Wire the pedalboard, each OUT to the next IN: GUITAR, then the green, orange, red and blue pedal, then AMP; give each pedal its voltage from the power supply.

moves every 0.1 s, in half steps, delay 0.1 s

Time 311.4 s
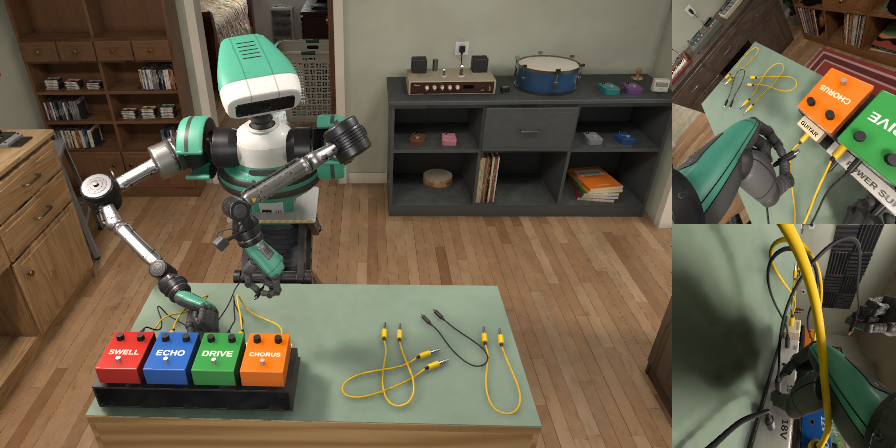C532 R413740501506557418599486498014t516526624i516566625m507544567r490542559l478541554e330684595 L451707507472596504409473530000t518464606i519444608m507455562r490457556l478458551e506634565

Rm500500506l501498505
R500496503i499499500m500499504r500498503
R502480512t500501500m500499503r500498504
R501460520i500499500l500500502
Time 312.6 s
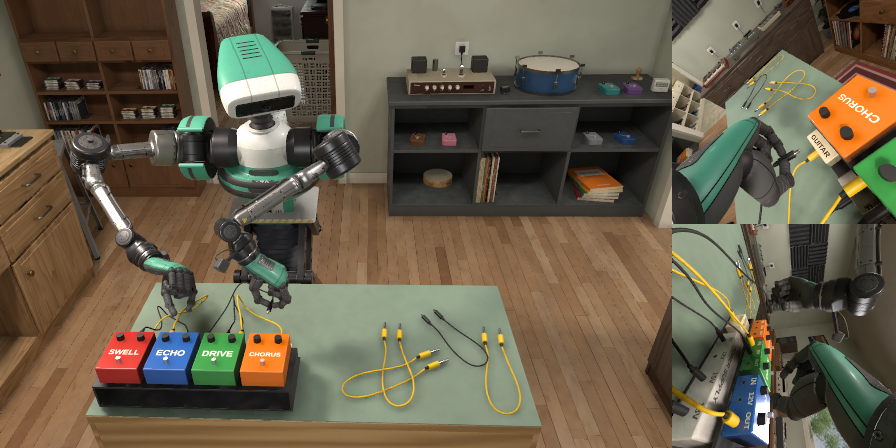C532 R406705494521564426592462493013t515527624i515567625m506543574r490540566l479539560e330653595 L458717504495600498401495514000t518464606i519444608m507455562r490457556l478458551e499643561

R493510464502500493500e512518477 L506562466499494493500e476564487
R497522479e504528483 L501538465
R499512490 L499512474497500500500
hold
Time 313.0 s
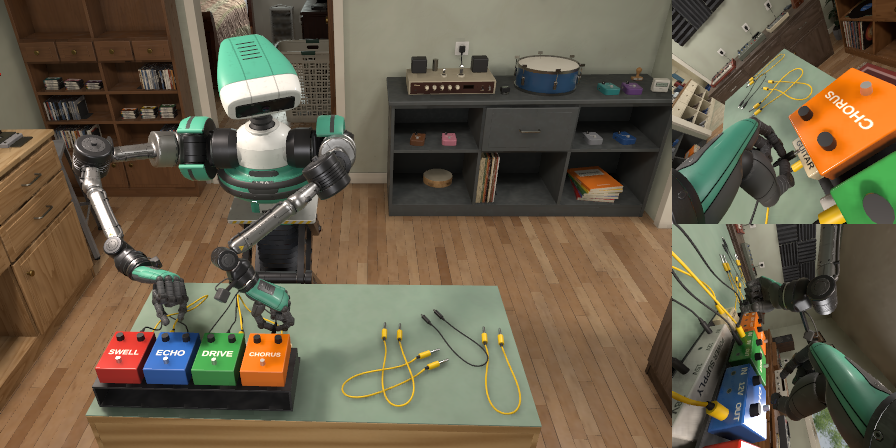C532 R404707487524564427590458492013t515527624i515567625m506543574r490540566l479539560e333653590 L460728496500600498400500510000t518464606i519444608m507455562r490457556l478458551e492656558

L500498500
hold
R500500500
hold
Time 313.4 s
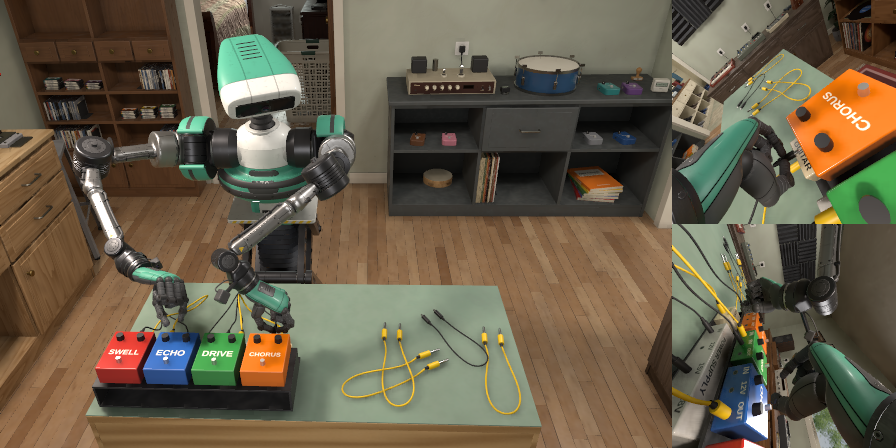C532 R404707487524564427590458492013t515527624i515567625m506543574r490540566l479539560e333653590 L460728496500600497400500510000t518464606i519444608m507455562r490457556l478458551e492656558

L499500498500498500500t502489494i503512492
L496500495500494500500t502488494i503513492
L494502492502490499500
L495500491502490499500
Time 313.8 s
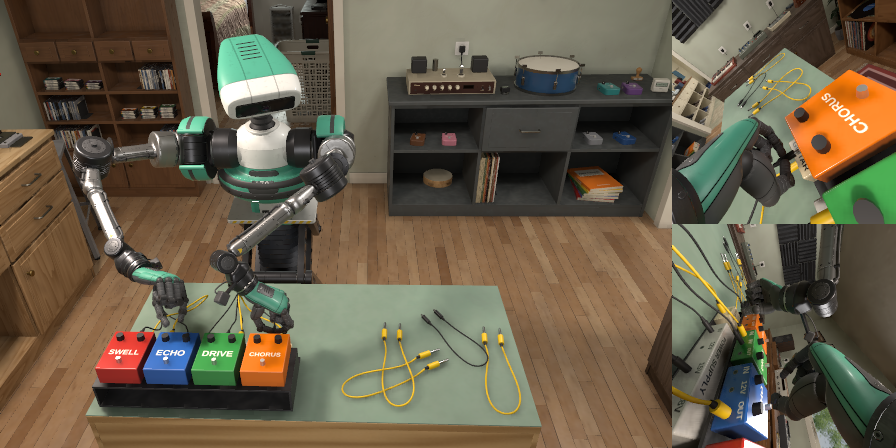C532 R404707487524564427590458492013t515527624i515567625m506543574r490540566l479539560e333653590 L459728495500600497400500506000t518464606i519444608m507455562r490457556l478458551e489658558

L497500490t501487493i503513491
L499498490e494516500
L501498492
L502498493
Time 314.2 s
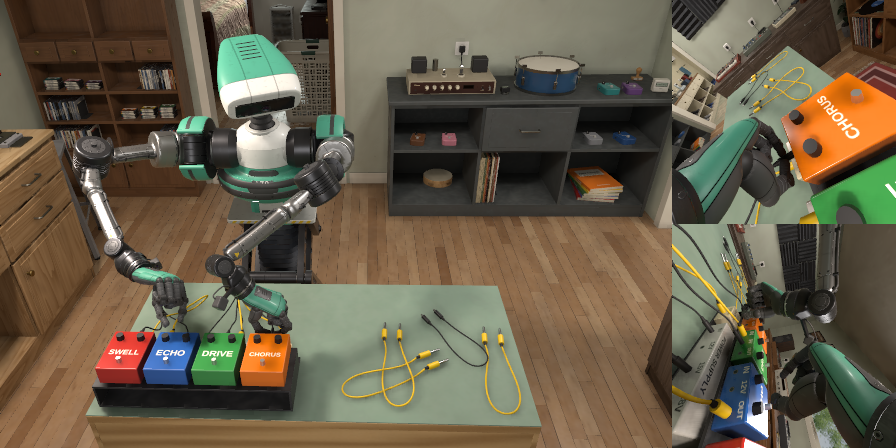C532 R404707487524564427590458492013t515527624i515567625m506543574r490540566l479539560e333653590 L459728494500600498400500503000t517464606i519444608m507455562r490457556l478458551e487661558

hold
hold
L501502504496500501500
L504502515491500502500
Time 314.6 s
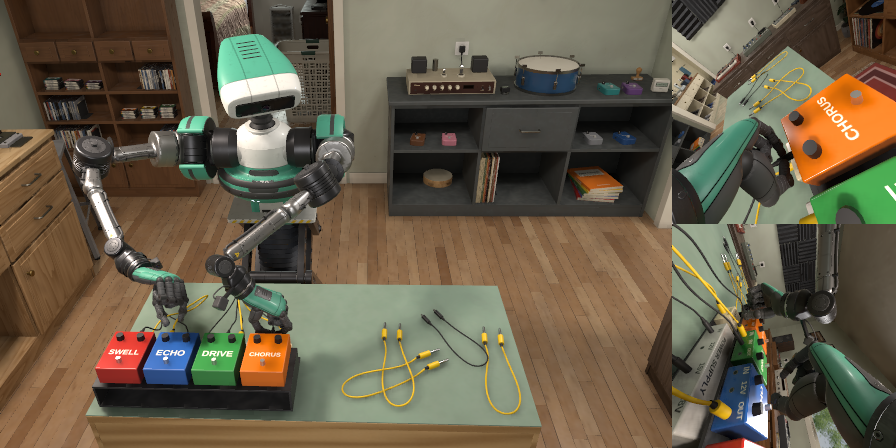C532 R404707487524564427590458492013t515527624i515567625m506543574r490540566l479539560e333653590 L459728494500600496400500503000t517463606i519444608m507455562r490457556l478458551e488660558

L504502515488500502500
L504500505487500500500
hold
L498500501497500500500
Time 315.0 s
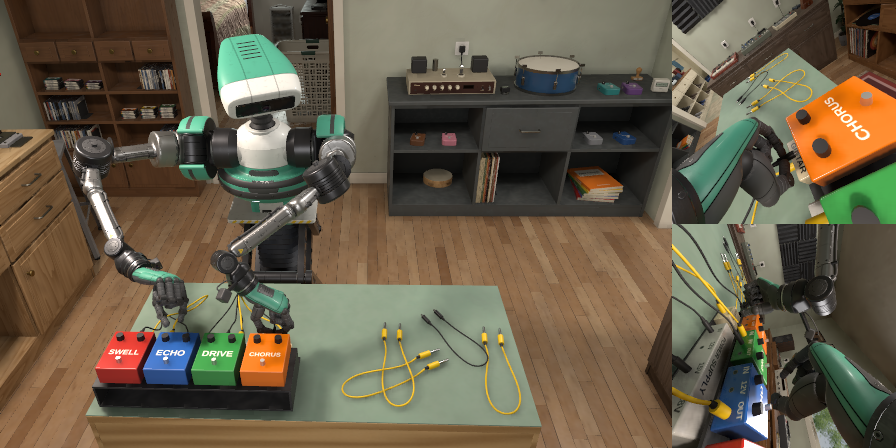C532 R404707487524564427590458492013t515527624i515567625m506543574r490540566l479539560e333653590 L459729495500599489400500503000t518463606i519444608m507455562r490457556l478458551e492658558

hold
hold
hold
L500496497500502500500
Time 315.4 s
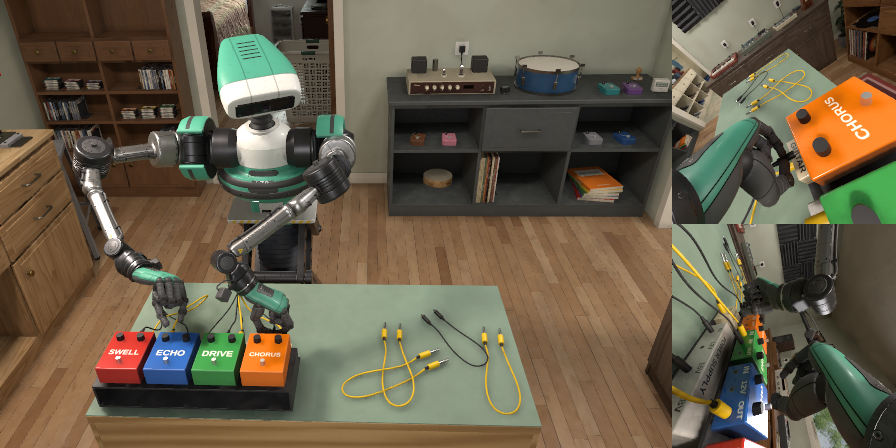C532 R404707487524564427590458492013t515527624i515567625m506543574r490540566l479539560e333653590 L459729495500599488400500503000t518463606i519445608m507455562r490457556l478458551e492658558

L499496493500504500500
L499496490
L499498490
hold
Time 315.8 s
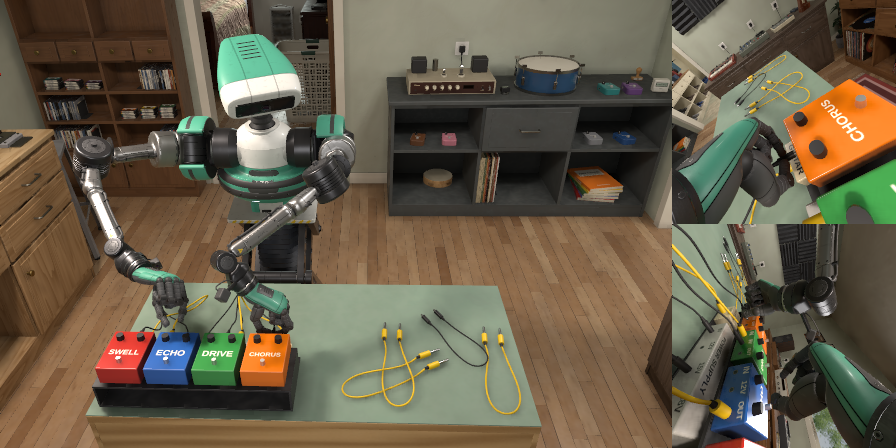C532 R404707487524564427590458492013t515527624i515567625m506543574r490540566l479539560e333653590 L459728493500599489400500505000t517463606i519445608m507455562r490457556l478458551e492658558

L499500496
hold
hold
L502500499
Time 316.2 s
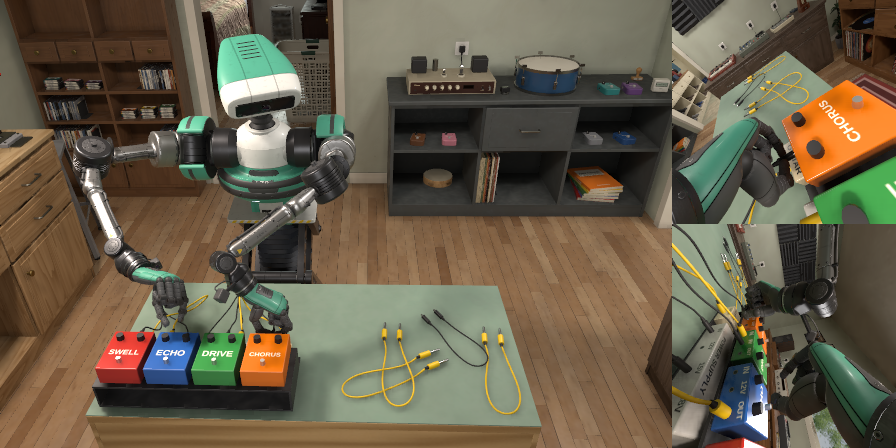C532 R404707487524564427590458492013t515527624i515567625m506543574r490540566l479539560e333653590 L459728493499599488400500505000t517463606i519445608m507455562r490457556l478458551e491658558

hold
L502500493
L501500486
L499500483503498500500
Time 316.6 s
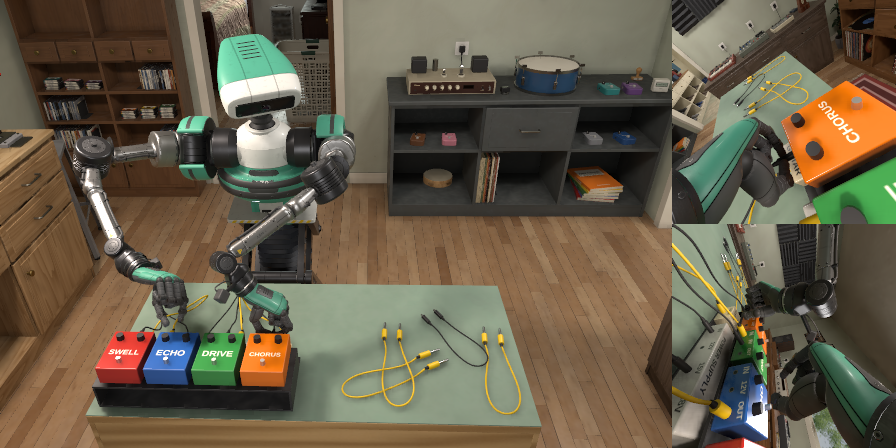C532 R404707487524564427590458492013t515527624i515567625m506543574r490540566l479539560e333653590 L459728492500599488400500505000t517463606i519444608m507455562r490457556l478458551e490659558

L500500482
L501500486
hold
L501500492t505488494
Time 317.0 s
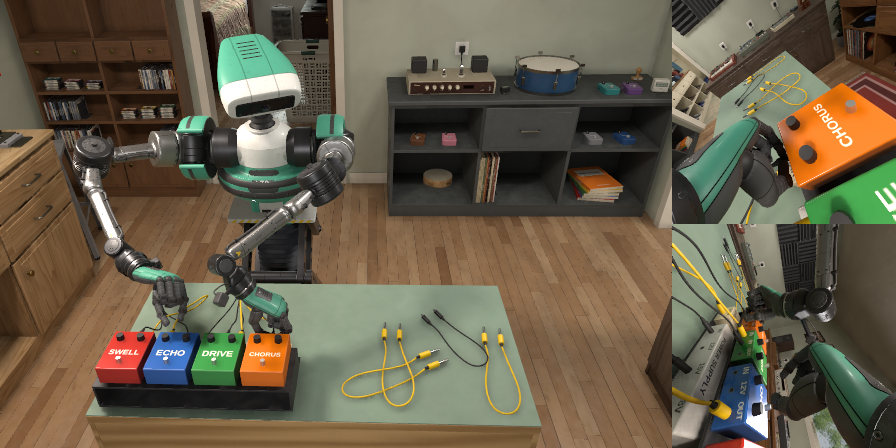C532 R404706487524564427590458492013t515527624i515567625m506543574r490540566l479539560e333653590 L459728491499599490400500504000t516463606i519444608m507455562r490457556l478458551e488660558

hold
Lt503491496i502510494
L502500493t501497499i501504498
Lt500501500i500499500
L502500496t500501500
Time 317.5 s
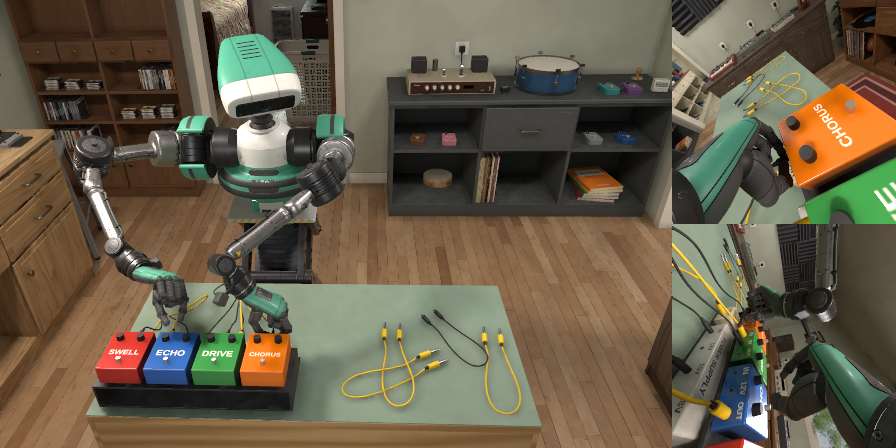C532 R404706487524564427590458492013t515527624i515567625m506543574r490540566l479539560e333653590 L459728491499599489400500504000t516464606i519444608m507455562r490457556l478458551e488660558

L501502502
hold
L501500504t500502500i499498500
Lt500509501i498490500m500501503r500502502l500501502
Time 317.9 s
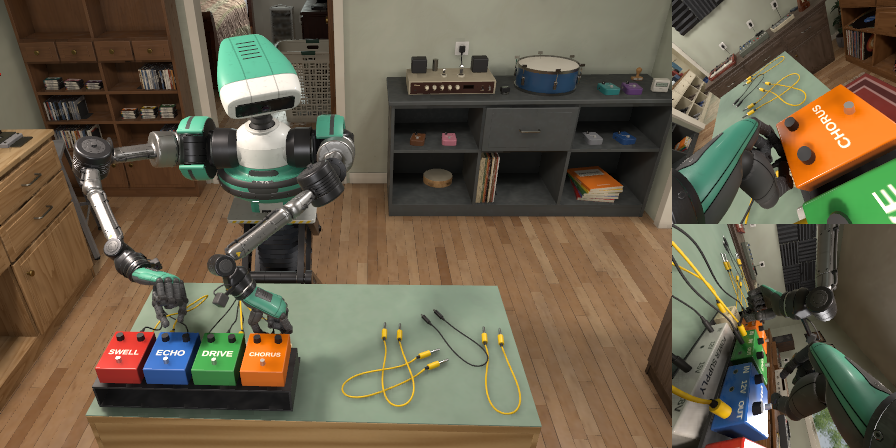C532 R404707487524564427590458492013t515527624i515567625m506543574r490540566l479539560e333653590 L459728490499599489400500504001t516465606i519443608m507455562r490457556l478458551e489660558

Lt501511501i499489499m500502507r500501504l500501503
Lt501507501i499493500m500502507r501503504l501502506
Lt501500500i500498500m500501507r500501505
Lm500500505r500500504l500500503
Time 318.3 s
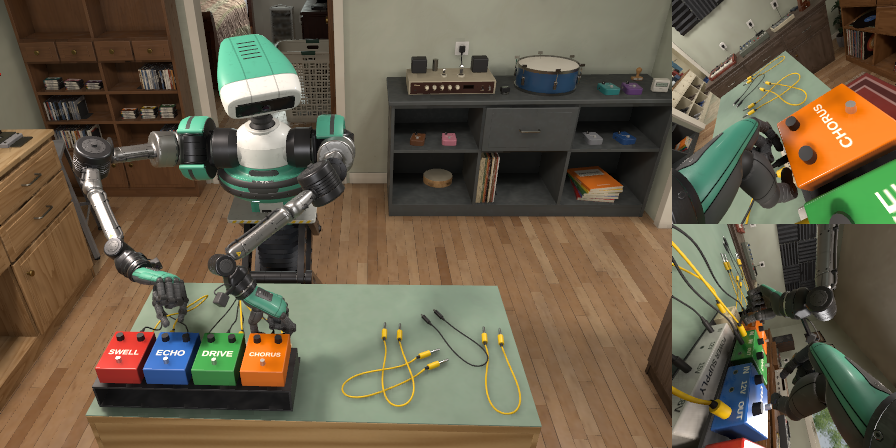C532 R404707487524564427590458492013t515527624i515567625m506543574r490540566l479539560e333653590 L459728491499599489400500504016t517475607i517433608m507457569r490459559l478460554e489660558

R500498500502502499500 L501496502r500500504l500500502
R500494506506506500500 L501480502r500500502
R498490513508510501500 L500458503m500500501r500500502
R493486519513516502500 L501434504r500500502l501500501
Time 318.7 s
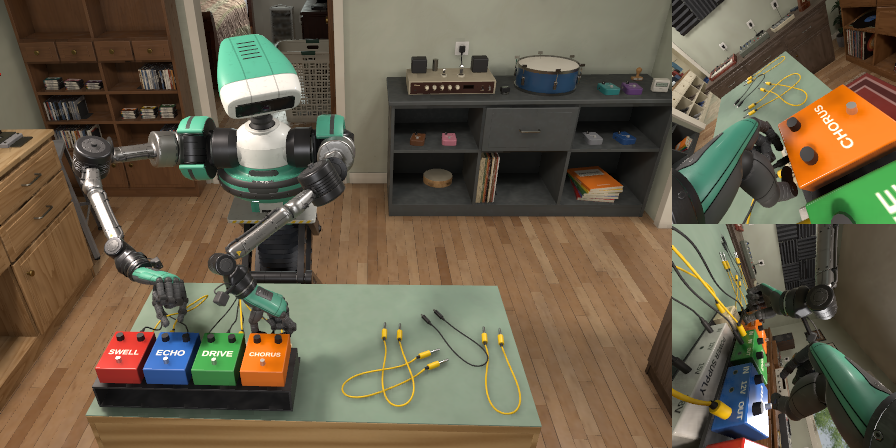C532 R404706487522566428590458489013t515527624i515567625m506543574r490540566l479539560e333652591 L459726491499599489400500504013t517473607i517433608m507457574r490460564l478461558e490658558

R489482525515522503500 L500418506500502500500e509454508
R489474533523530502500 L505404509500508500500e521440509
R487470540528538499500 L513400515502518499500e539436514
R485468541529540497500 L528422524500534497500e568438515
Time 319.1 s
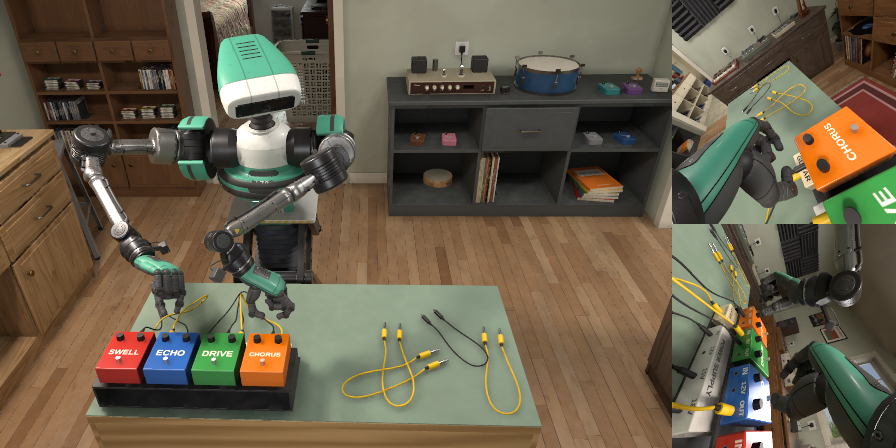C532 R401702494508576435586462467013t515527624i515567625m506543574r490540566l479539560e332642597 L460708492499599489400500509013t517473607i517433608m507457574r490460566l479461559e495646560

R484472540529538497500e507446533 L539450530500550497500e596442523
R483478538527536495500e499470530 L544470533500558497500e606452528
R484476537526534494500e489492528 L541472533500560497500e604462535
R482476534525534492500e483508523 L538476536500560497500e600474541
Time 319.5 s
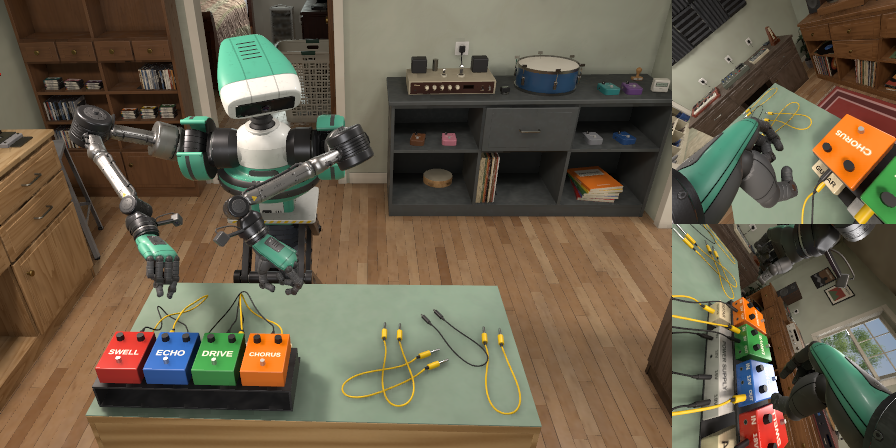C532 R397697503496587451572469438013t515527624i515567625m506543574r490540566l479539560e331635604 L468697498497599489410502544013t517473607i517433608m507457574r490460566l479461559e516636566

R482476534525534489500e480520520 L538476536500560497500e600484546
R480472532524534488500e479524518 L540474534499560498500e599492552
R482474534522534486500e482524516 L543474535497558497500
R482474534521534485500e483524514 L544472533497558497500
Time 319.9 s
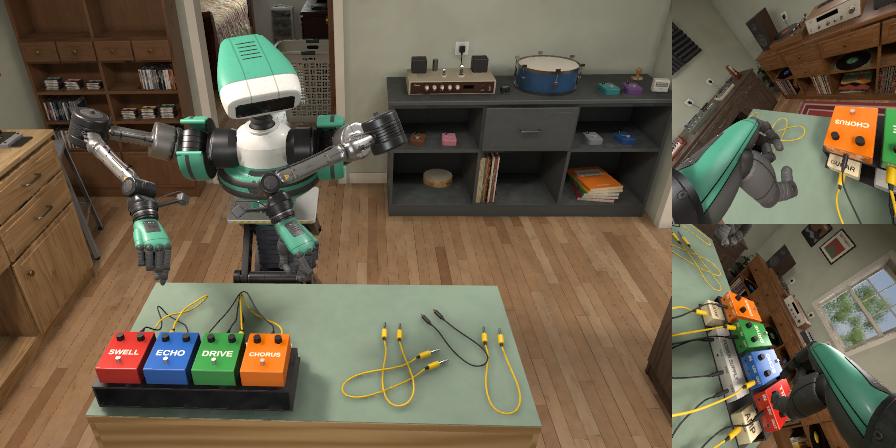C532 R393693509493594467554475419013t515527624i515567625m506543574r490540566l479539560e328639607 L475693505495599490434504575013t517473607i517433608m507457574r490460566l479461559e532633574

R482474534521534485500e482530513 L544474533499560498500
R480474535518534484500e486522514 L543474535499560498500
R480476535517534483500e487520516 L543476535499558498500
R482476531514532483500 L538476533499554498500
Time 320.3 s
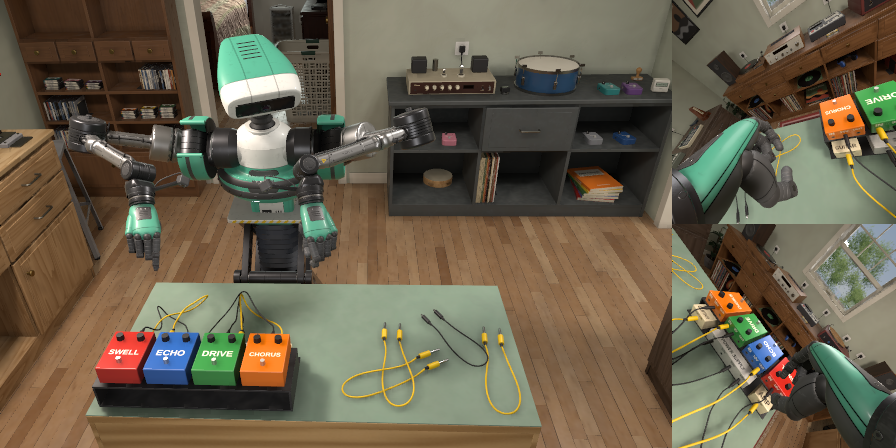C532 R389687519499599483526484405013t515527624i515567625m506543574r490540566l479539560e323646612 L485686513493599491478507597013t517473607i517433608m507457574r490460566l479461559e556640592

R481478527513528484500 L533480527497548500500
R483482520510522487500 L525484520497538500500
R489490515507516489500 L520490514500528500500
R494494508 L511494507500516500500
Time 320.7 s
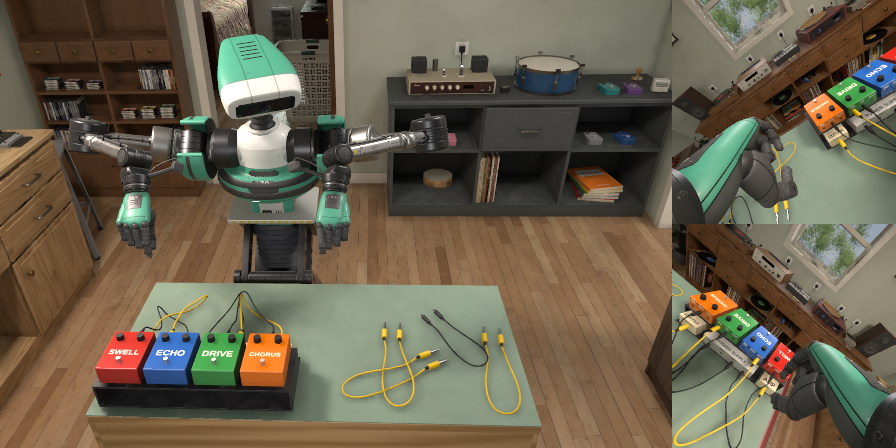C532 R386683524508599491506490401013t515527624i515567625m506543574r490540566l479539560e322647615 L491683519490599492510509599013t517473607i517433608m507457574r490460566l479461559e564649602

R497498503502502499500
R500500500
hold
hold
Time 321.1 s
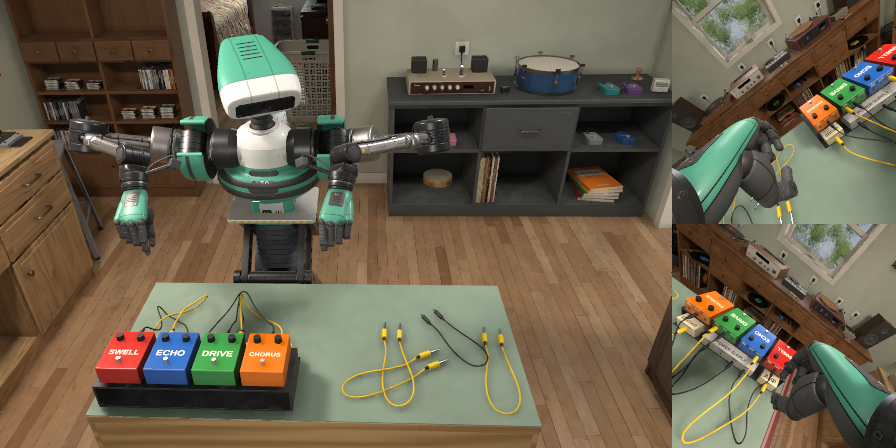C532 R385682525509599492503491400013t515527624i515567625m506543574r490540566l479539560e321648615 L492682519490599492514509599013t517473607i517433608m507457574r490460566l479461559e565649602

hold
Lt500501501i499499502
Lt501506508i498492510
Lt502520516i498478516
Lt501530515i499470513
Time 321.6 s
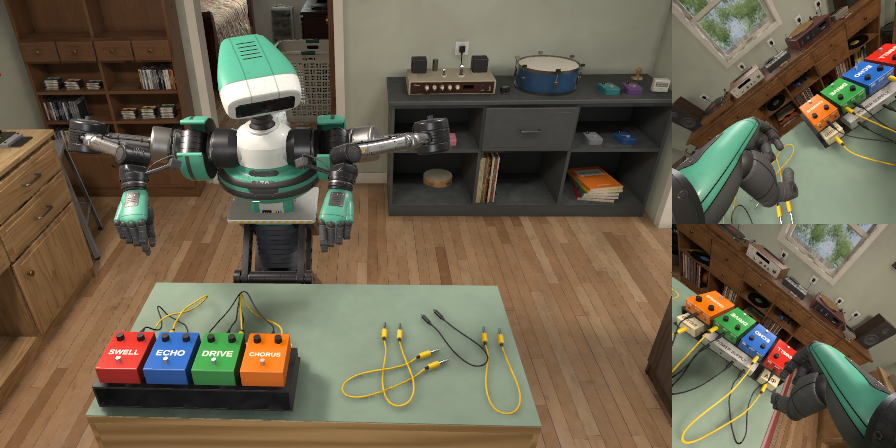C532 R385682525509599492504491400013t515527624i515567625m506543574r490540566l479539560e321648615 L492682519490599492514509599021t518477613i516426616m507457574r490460566l479461559e565649602

Lt498530507i500476505
Li501487499
Lt497509498i500494498
Li500497499
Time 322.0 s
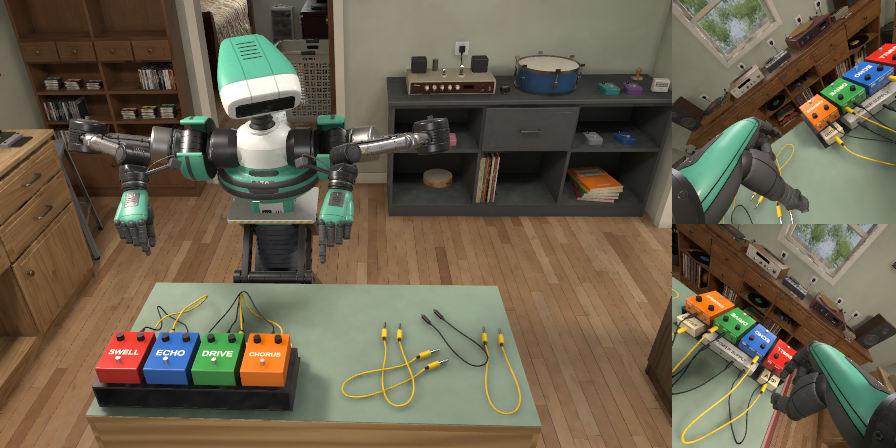C532 R385682525509599492504491400013t515527624i515567625m506543574r490540566l479539560e321648615 L492682519490599492514509599068t516510624i515397624m507457574r490460566l479461559e565649602

hold
hold
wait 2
R493502495498492504500 L483506501499508493500t500498501i500502501
R484504490495484510500 L462514501498518486500t500494502i500505502
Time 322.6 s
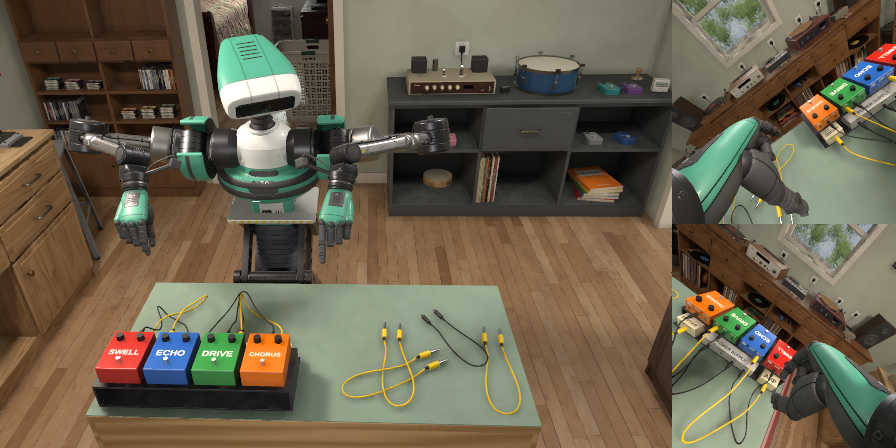C532 R385682525509599492504491400013t515527624i515567625m506543574r490540566l479539560e321648615 L492682519490599492514509599072t515512623i515395624m507457574r490460566l479461559e564649601

R473506484490478513500 L439524499496528480500e470468462
R466508479486472517500 L425530498495534475500t500495501i500505501
R464510476483466520500 L415534499492540472500t500495500i500504500
R462512474481464521500 L408538500489544472500t500494500i500504500
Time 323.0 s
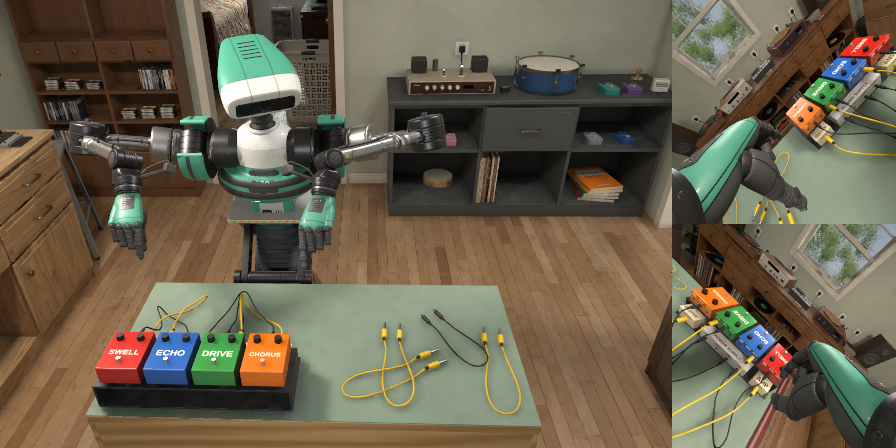C532 R379684521500599484524485404013t515527624i515567625m506543574r490540566l479539560e320651618 L479688519505599490537507593061t515506625i515401626m507457574r490460566l479461559e556642591

R461510476480462520500 L406540501485544470500t500496500i500504500e437472441
R461510476479462518500 L407540505482544473500t500495500i500507500e433474446
R459508477476462515500 L410540508481546474500i500504500e439482452
R458508478475462514500 L411538510478546477500t500494500i500505500e438490455
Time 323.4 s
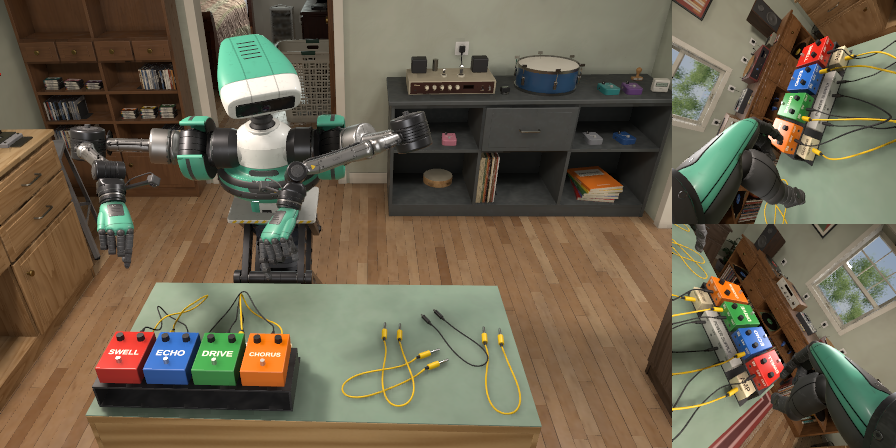C532 R372686515493595471548478415013t515527624i515567625m506543574r490540566l479539560e318656620 L462695518519596478563505578053t515500625i515407626m507457574r490460566l479461559e546637582

R456510479473462512500 L413538509475546477500t500490500i500509500e437496457
R456510477473462512500 L414540507473546481500t500498500i500504500e438500461
R458510475472462511500 L413540506473546484500t500490500i500511500m500500498r500500498l500500498
R457514474472460508500 L414540507471546485500t500498500i500503500m500499500r500501500l500501500
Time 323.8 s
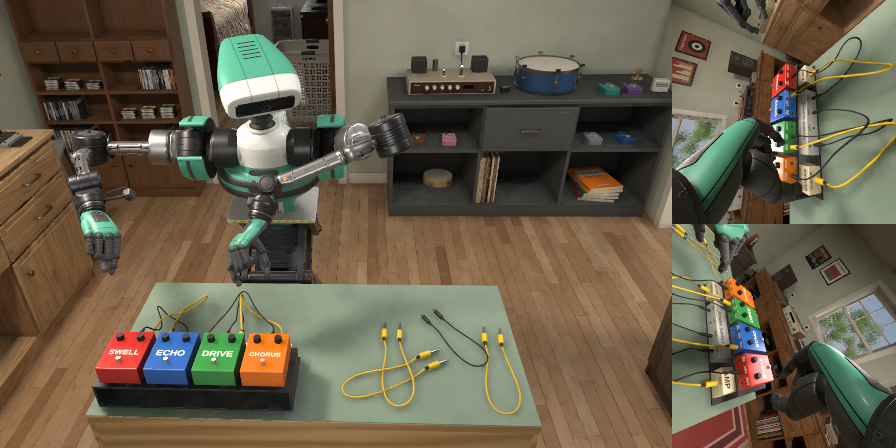C532 R362688509496586450574469440013t515527624i515567625m506543574r490540566l479539560e317662625 L441704519523584452588503548041t515492625i515415626m507457574r490460566l479461559e528636570

R454512474471460503500 L413542506468546488500t500493500i500507500m500500501r500500501
R453510472470462502500 L413542506468546490500t500491500i500507500r500500501l500500501
R453514469470462502500 L415548502468546493500t500491500i500512500e446546467
R456520469470464499500 L421556496468544496500t500490500i500506500e454556468
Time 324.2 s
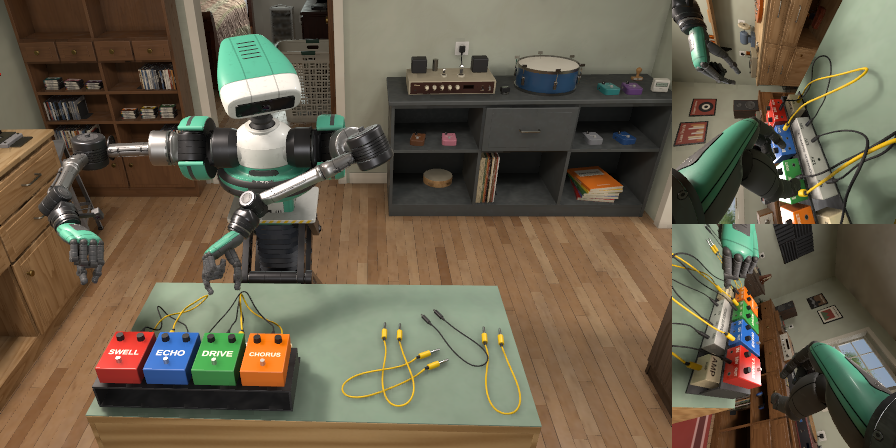C532 R353690504508576436586462467013t515527624i515567625m506543574r490540566l479539560e317663623 L424712519513571431598501520029t515484625i515423626m507457574r490460566l479461559e519641565

R469534479477472498500 L441576480476532499500t500496500i500506500
R482548489486484499500 L462590464486518502500t500496500
R492558496 L467582465494508502500t500495499i500507499m500500499r500500499
R497552500 L464558473497504503500t501488497i501512497m500500497r500500497l500500498
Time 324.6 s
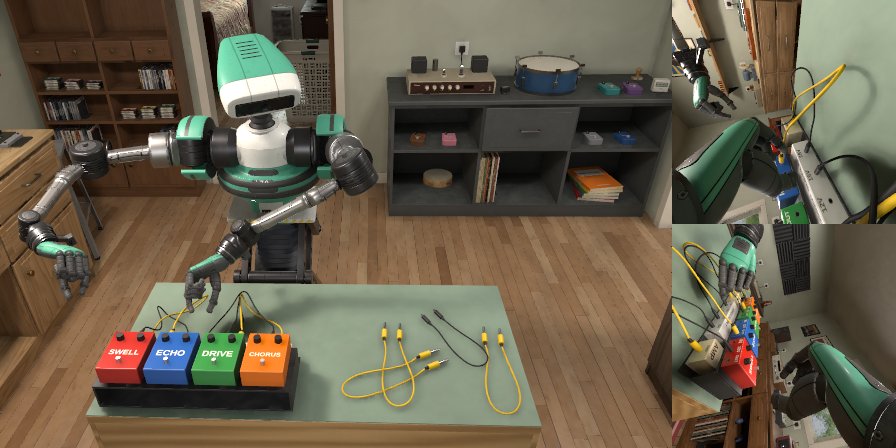C532 R347697499523565427590458491013t515527624i515567625m506543574r490540566l479539560e318667615 L410727515497558419600499496017t515476625i515432626m507457575r490460566l479461559e509656558

R500540503 L460532484t500498500i500499500m499500500r499500500l501500500e468548493
R500528503500500500500 L464514491m500500501r500500501l500500501e473532496
R501512502 L479504497e483516499
Lt500502500i499497500e496504501
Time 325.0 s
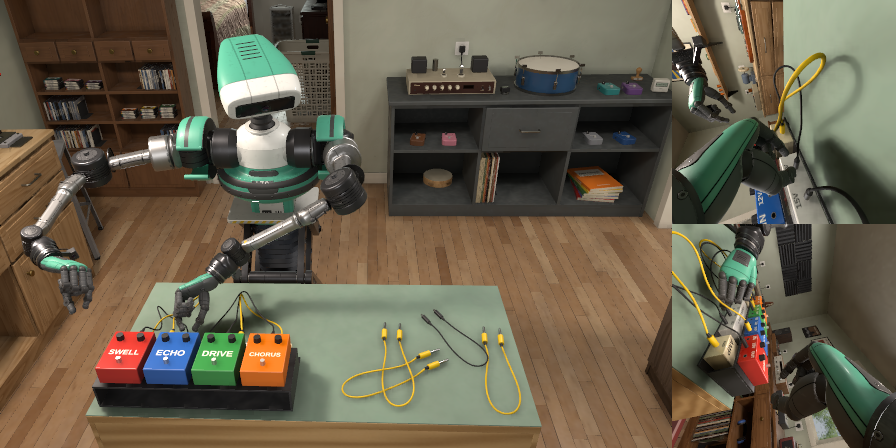C532 R346706498523564427590458492013t515527624i515567625m506543574r490540566l479539560e319672615 L402735511496557418600500495010t515471624i516435625m506457574r490460566l479461559e502666557

R503500500 Li499498500
hold
Li499500500
L500500497i500501500
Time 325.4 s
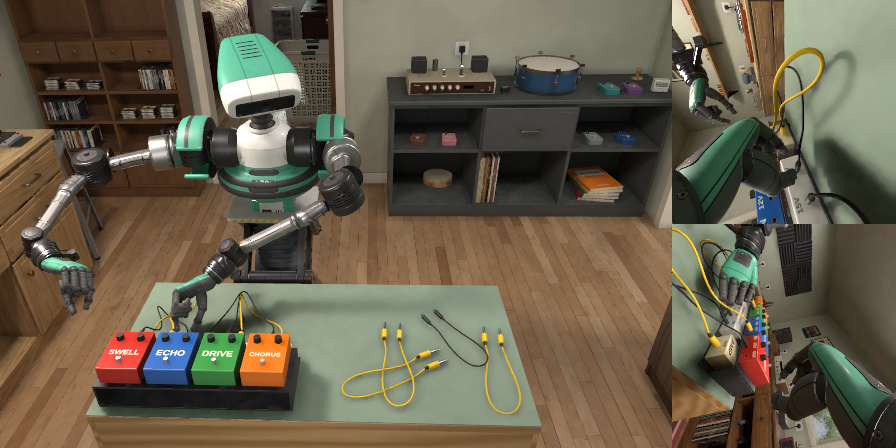C532 R346706498523564427590458492013t515527624i515567625m506543574r490540566l479539560e319672614 L401735511495557418600500495013t515473624i515433625m507457574r490460566l478461560e502667557

L499508493
L501516489
L501522486
L501520486
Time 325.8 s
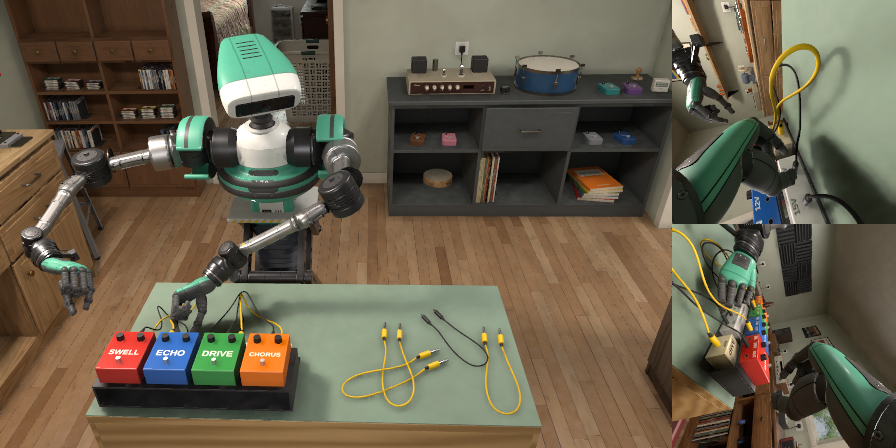C532 R346706498523565427590458492013t515527624i515567625m506543574r490540566l479539560e319672614 L401737510495557418600500494013t515473624i515433625m507457574r490460566l478461560e501668557

hold
Lm499500500
L500500500
hold
Lt500498500i500502500
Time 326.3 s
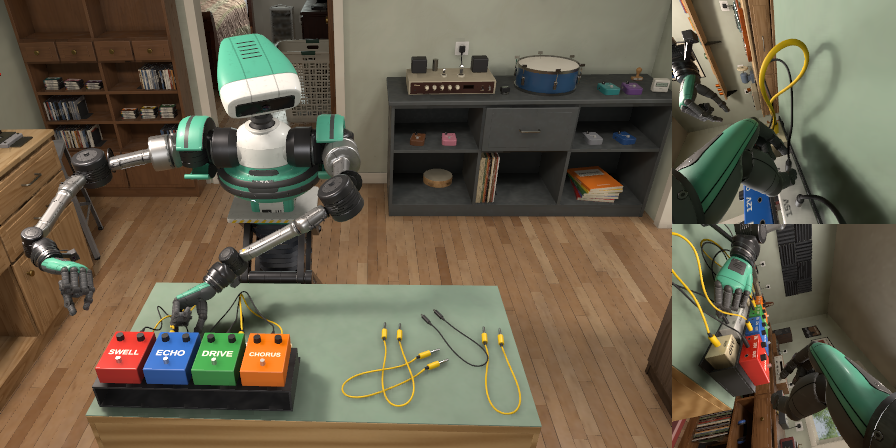C532 R346706498523564427590458492013t515527624i515567625m506543574r490540566l479539560e319672614 L401740508495557418600501495012t515473624i515434625m506457574r490460566l478461560e501671557

Lt501495499i501505499
L498500501t500499500i500502500
Lt500495499i500505499l501500499
Lt500490497i501510497m500500497r500500497l501500497
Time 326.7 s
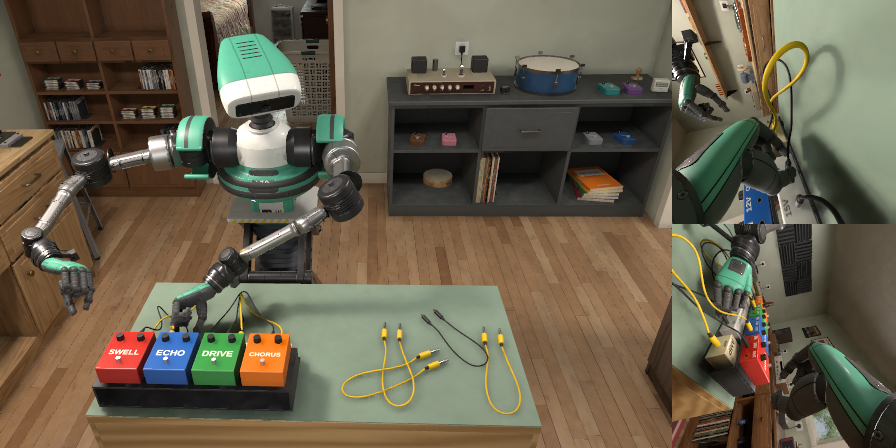C532 R346706498523565427590458492013t515527624i515567625m506543574r490540566l479539560e319672614 L401740508495557418600501495007t515469624i515437625m506457574r490460566l479461559e501671557

L499500498t500501500i499500500m500499500r499500500l501500500
Lt500497499i500504499m500499500r500500499l500499500
Lt501491498i502509497m500500498r500499498l500499498
L500500500t501489497i502511496r500500497
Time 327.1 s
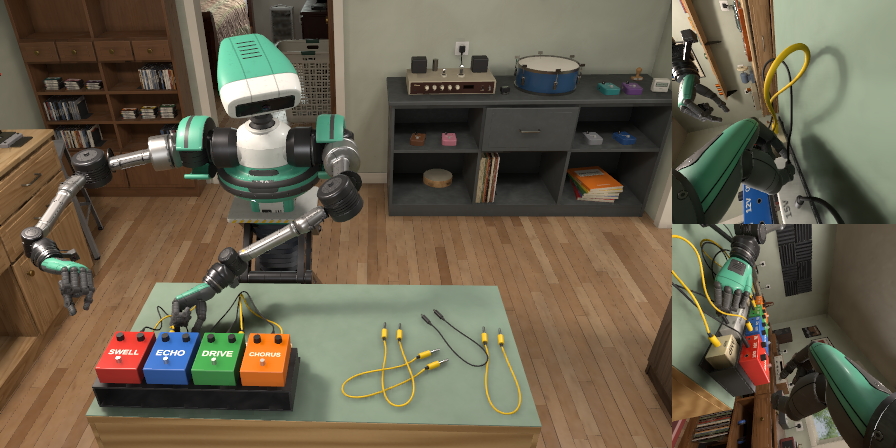C532 R346706498523565427590458492013t515527624i515567625m506543574r490540566l479539560e319672614 L401740508495557418600501495000t515465622i516443624m506456573r490460565l479460558e501671557

Lt501487496i502513495m500500497r500500497
Lt501485494i502515494m500500497r500500497l500500498
Lm500500497l500499498
Lt502484494i503515494m500500497r500500497l500499498
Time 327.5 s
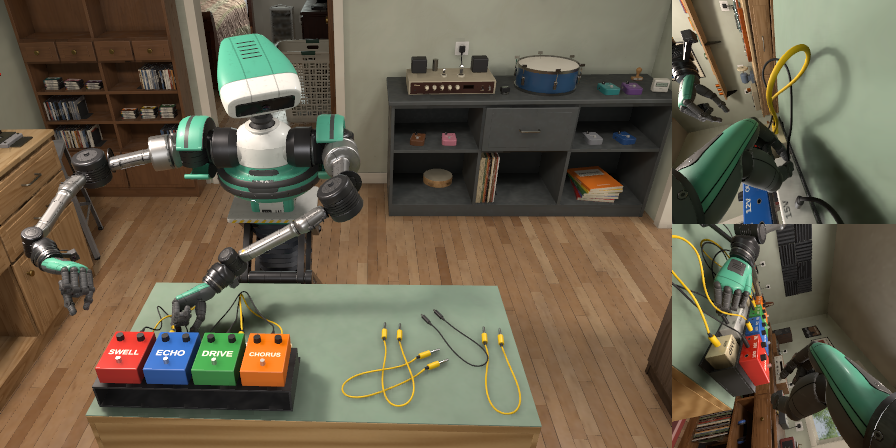C532 R346706498523565427590458492013t515527624i515567625m506543574r490540566l479539560e319672614 L401740508495557418600501494000t516462622i517446623m506456569r490460561l478460555e501671557

L501500492i503516493m500500497l500499498
L501500486t502483494m500500497r500499497l500499498
L502500480m500500497l500499498
L503500476l500500498
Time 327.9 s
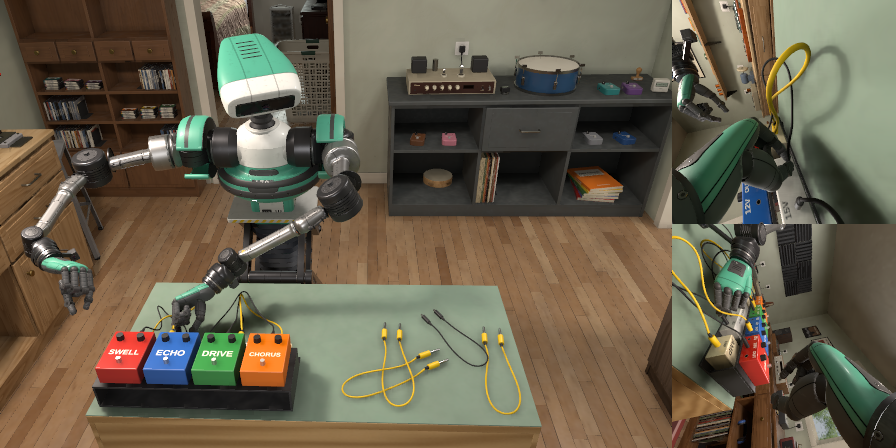C532 R346706499523564427590458492013t515527624i515567625m506543574r490540566l479539560e319672614 L400740507495558418600501494000t516461622i517446623m506456565r490459558l478458552e500671557

L503500476499498498500m500499498r500499499
hold
Lr500499499
Lr499499499
hold
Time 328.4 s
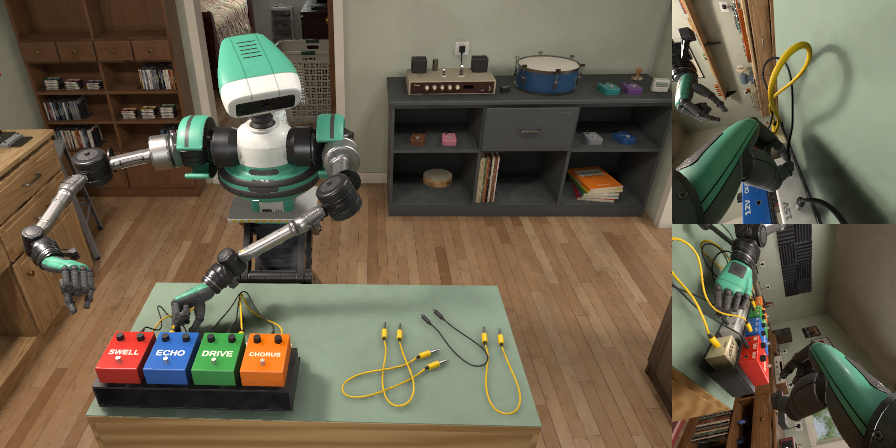C532 R346706499523564427590458492013t515527624i515567625m506543574r490540566l479539560e319672615 L400740507495558419600500494000t516461623i517446623m506455563r490457556l478458551e500671557

L504500480t501488496i502511496m500500502r500500502l501500501
L504500483t500499500i499500500m500502504r500502507l501502505
L504500486t499507502i498491502m500501509r500502505l500501505
L504502489t498508502i498491502m500501505r500501507l501502507
Lt498512501i498488501m500500504
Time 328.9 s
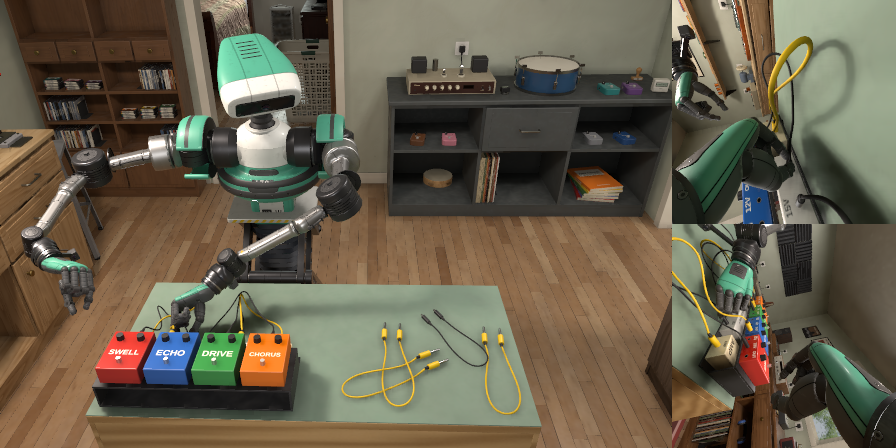C532 R346706498523565427590458492013t515527624i515567625m506543574r490540566l479539560e319672614 L401740505496557418600500495004t516467624i516439625m506457570r490460562l478460557e500671557

L501498502t499508500i499493500m500500504r500501503
Lt500503500i500497500m500499505r500500501l500500501
Lm500499505
hold
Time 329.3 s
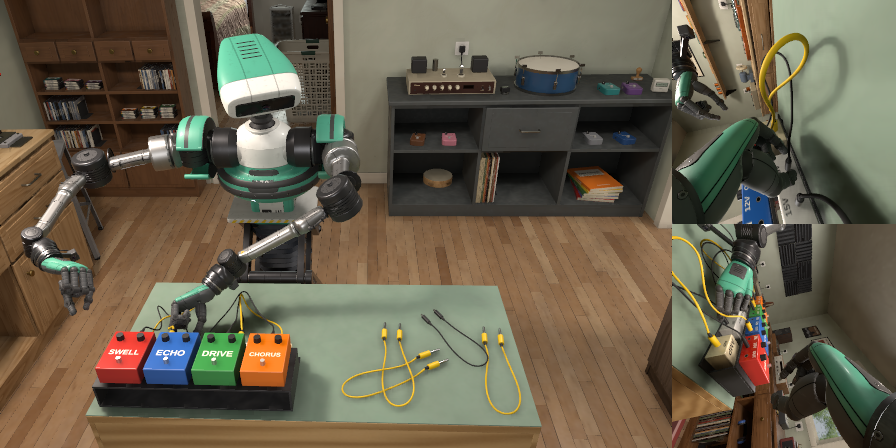C532 R346706498523564427590458492013t515527624i515567625m506543574r490540566l479539560e319672614 L401740506496557418600500495014t515474624i515433625m506456575r490460566l479461560e500671557

R500500500 L500500503
R505498503503504500500e498506510 L500490516
R514492507506508500500e496504517 L504478533
R518488511508514501500e493494522 L515468548m499500500
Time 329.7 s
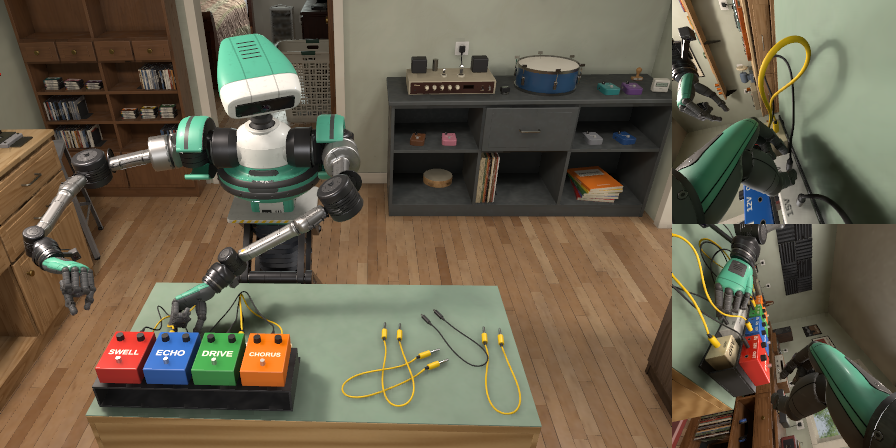C532 R348706499521566428590458488013t515527624i515567625m506543574r490540566l479539560e318673616 L401738509496557418600500495013t515473625i515433625m506456577r490460566l479461560e502669557

R520482514511516501500e492488525 L525464557m499500499
R524484516514518501500 L534454555
R526484515517520501500 L533438548m500500498e541446508
R527484516518522500500 L528418536e532430512
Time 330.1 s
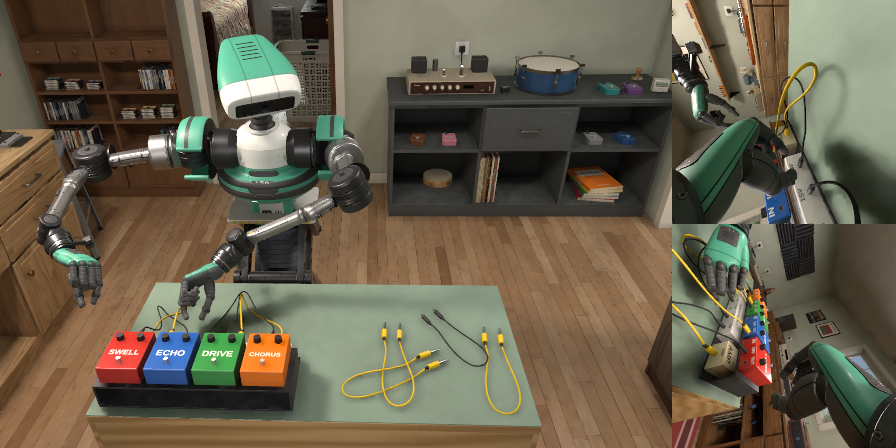C532 R351704502513572432588461475013t515527624i515567625m506543574r490540566l479539560e317671620 L406730519495557418600500495013t515473625i515433625m506456576r490460566l479461560e507665557

R528482518517524499500 L519402526e526418518
R532478520519528497500e498488510 L520392514504494499500e525414523
R537478521521530497500e498494510 L529392504510486499500e526414530
R537478521523530496500 L553416494520472502500e536430533
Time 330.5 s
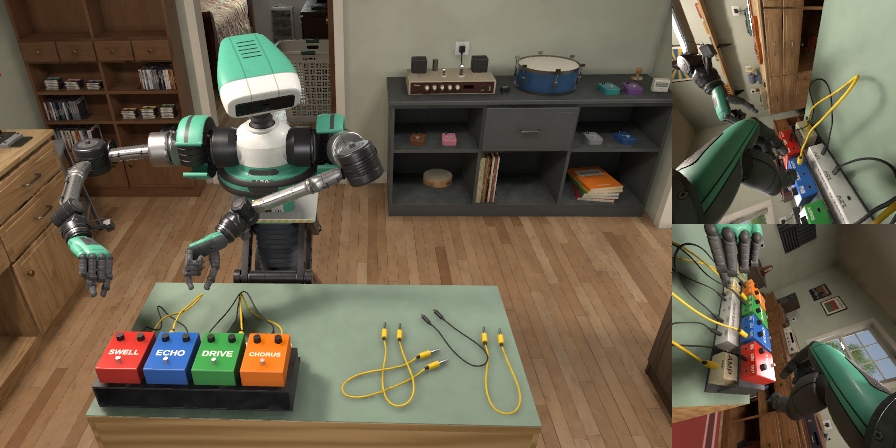C532 R357700506501581442581465454013t515527624i515567625m506543574r490540566l479539560e317668624 L411709524498559419600500497013t515473625i515433625m506456575r490460566l479461560e514649561

R535474520522530495500 L573440490528462505500e543446535
R534476518522530492500 L586462490532456507500
R531478518519528492500 L587470489533452508500
R531478518519528492500 L589470487532452512500
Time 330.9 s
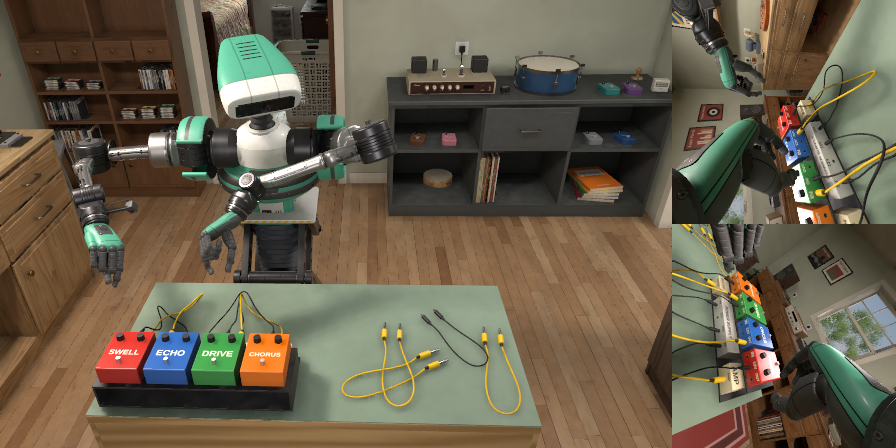C532 R365695511494589456568471432013t515527624i515567625m506543574r490540566l479539560e317667624 L428698523515574434597502525013t515473625i515433625m506456575r490460566l479461560e523637568

R528480518518528490500 L592470488531452515500e560494533
R528482518518528490500 L593472489530454517500e561496538
R528480518517528489500 L593472489527454519500e562504539
R530480517517526489500 L595476488525452523500e562514539
